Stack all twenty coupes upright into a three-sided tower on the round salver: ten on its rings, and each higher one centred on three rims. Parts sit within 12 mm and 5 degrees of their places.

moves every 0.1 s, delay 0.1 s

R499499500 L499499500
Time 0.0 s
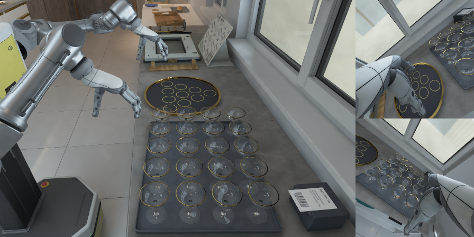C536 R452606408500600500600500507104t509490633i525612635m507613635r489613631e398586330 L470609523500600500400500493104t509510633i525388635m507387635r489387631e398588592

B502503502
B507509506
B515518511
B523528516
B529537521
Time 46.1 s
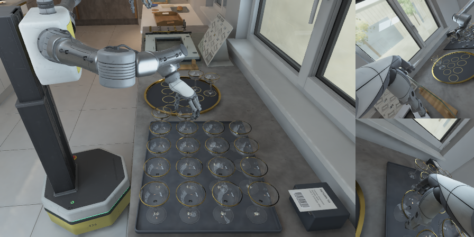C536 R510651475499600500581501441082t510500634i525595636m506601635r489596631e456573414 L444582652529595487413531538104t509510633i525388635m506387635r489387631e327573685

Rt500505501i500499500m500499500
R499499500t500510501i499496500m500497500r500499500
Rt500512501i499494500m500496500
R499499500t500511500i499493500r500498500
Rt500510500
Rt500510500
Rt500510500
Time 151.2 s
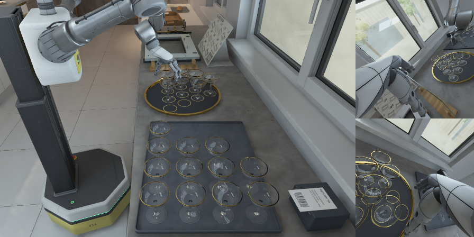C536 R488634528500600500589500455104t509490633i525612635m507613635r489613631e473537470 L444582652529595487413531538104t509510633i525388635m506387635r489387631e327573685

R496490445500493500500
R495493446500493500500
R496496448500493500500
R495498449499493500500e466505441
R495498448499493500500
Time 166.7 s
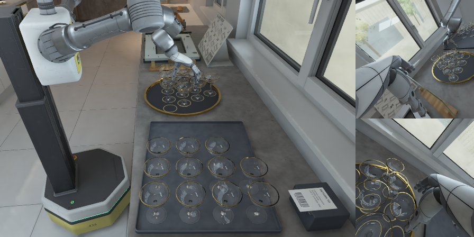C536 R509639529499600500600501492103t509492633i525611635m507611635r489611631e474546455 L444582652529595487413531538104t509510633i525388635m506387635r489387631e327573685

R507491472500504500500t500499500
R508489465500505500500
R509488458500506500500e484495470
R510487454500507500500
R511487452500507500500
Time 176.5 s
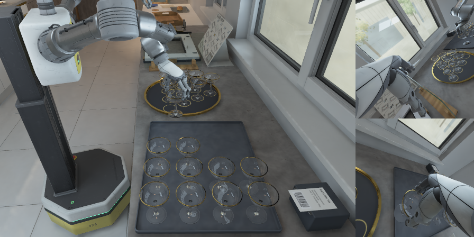C536 R497635489500600500583500445080t511505634i525602638m507600636r489600631e458544427 L444582652529595488413531538104t509510633i525388635m506387635r489387631e327573685

R481500533500499500500t496509500
R483501531t496509500m500493499
R486502529t496509500
R489505527500499501500t496509500i500503499
R494508525t496509500e513503530
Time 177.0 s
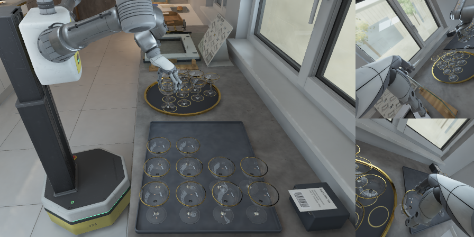C536 R489636506500600500584500445080t511505634i525602638m507599635r489600631e468543444 L444582652529595487413531538104t509510633i525388635m506387635r489387631e327573685

R497510522t496509500
R499510519t496509500
R501509516t496509500
R502508513t496509500
R502508510501499500500t496509500
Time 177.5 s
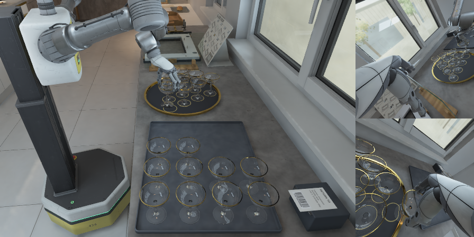C536 R488641517499600500584500446080t511505634i525602638m507599635r489600631e474546457 L444582652529595487413531538104t509510633i525388635m506387635r489387631e327573685

R502507507t496509500
R502505505t496509500
R501503503t496509500
R501501501t496509500
Rt496509500
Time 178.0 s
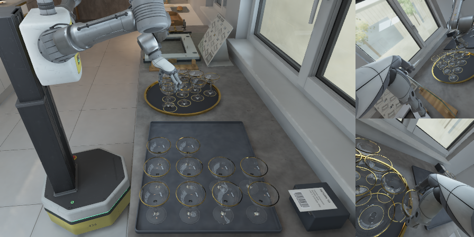C536 R490644521499600500585501447080t511505634i525602638m507599635r489600631e476548462 L444582652529595487413531538104t509510633i525388635m506387635r489387631e327573685

Rt496509500
Rt496509500m501494500
Rt496509500
Rt496509500
Rt496509499
R499500498t496509499
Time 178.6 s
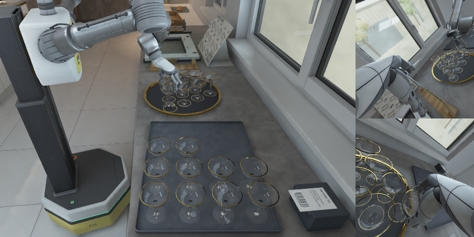C536 R490644521499600500585501447080t511505634i525602638m507600636r489600631e476549462 L444582652529595487413531538104t509510633i525388635m506387635r489387631e327573685

Rt496509500
Rt496509500
R500499498t496509500
Rt496509500
Rt496509500
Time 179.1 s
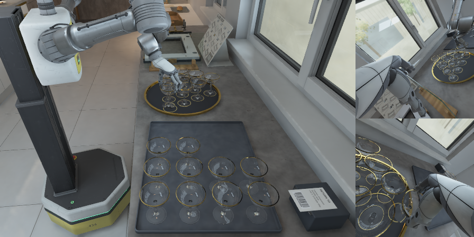C536 R490645521499600500585501447080t511505634i525602638m508600636r489600631e476549462 L444582652529595487413531538104t509510633i525388635m506387635r489387631e327573685

R499500499t496509500
R499502500499500499500t496509500
R499503501499500498500t496509500
R499504502499500498500t496509500
R499504501500500498500t496509500
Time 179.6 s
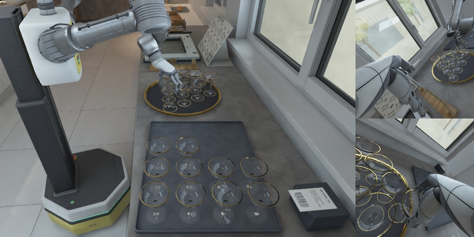C536 R490646521501600499585499447080t511505634i525602638m508600636r489600631e477549463 L444582652529595487413531538104t509510633i525388635m506387635r489387631e327573685

R499504500500500498500t496509500
R499504500t496509500
R499504500500500499500t496509500
R499503499t496509500
R499502498t496509500
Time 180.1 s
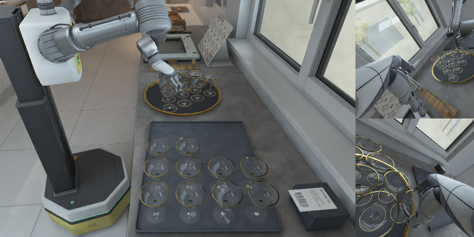C536 R490648522503600499585497447080t511505634i525602638m508600636r489600631e478551466 L444582652529595487413531538104t509510633i525388635m506387635r489387631e327573685

R499501498t496509500
R500501499t496509500
R500501499t496509500
R499501499t496509500
R499501499t496509500
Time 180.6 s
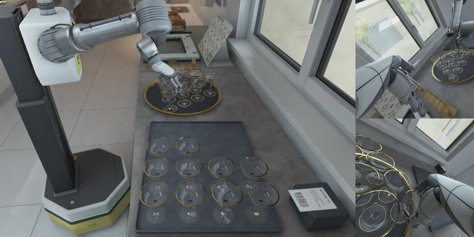C536 R490650522504600499585497447080t511505634i525602638m508600636r489600631e478552466 L444582652529595487413531538104t509510633i525388635m506387635r489387631e327573685

R499501499t496509500
R499501498t496509500
R499501498t496509500
Rt496509500
R499499499t496509500
Rt496509500
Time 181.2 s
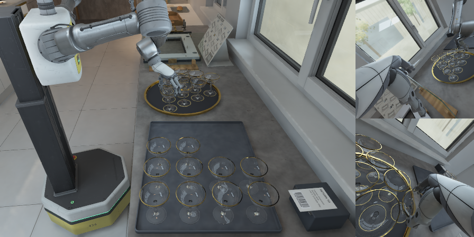C536 R490650522503600499585497447080t511505634i525602638m508600636r489600631e478553466 L444582652529595487413531538104t509510633i525388635m506387635r489387631e327573685

Rt496509500
Rt496509500m499493499
Rt496509500
Rt496509500
Rt497507501m500495500
Rt499502500i500501500m500498500
Rt500500499i500501500m500501500
Rt500500499r500501500
Rt500499500m500501500r500502500
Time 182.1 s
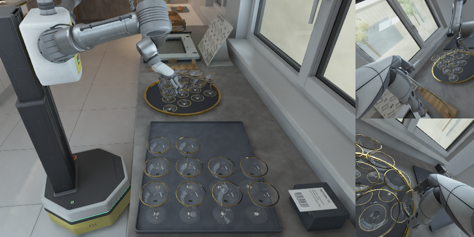C536 R490650522503600499585497447082t511504633i525602638m507601635r489600631e478552466 L444582652529595487413531538104t509510633i525388635m506387635r489387631e327573685

Ri500499500m500501500
Rt499497500m500503500r500504500
Rt499492500i500503499m500508500r500509500
Rt498489500i500507498m500510500r500511500
Rt499491500i500508498
Ri500506499
